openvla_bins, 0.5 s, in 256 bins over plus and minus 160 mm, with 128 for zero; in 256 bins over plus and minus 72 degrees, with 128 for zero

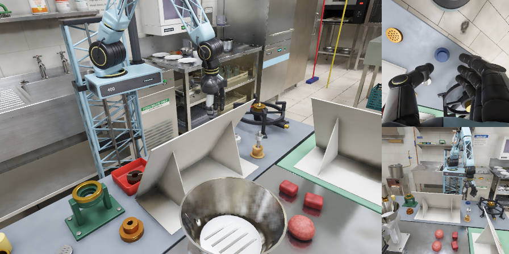R 104 -77 1138, 9 84 54, 31 -54 79, 56, tips 0 -40 176, 30 39 178, 0 40 178, -30 38 178. Camera 587, -5 -88 -48

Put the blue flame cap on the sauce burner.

128 148 139 128 127 128 94 128 128 128 128 128 128 128 128 128 128 128 128
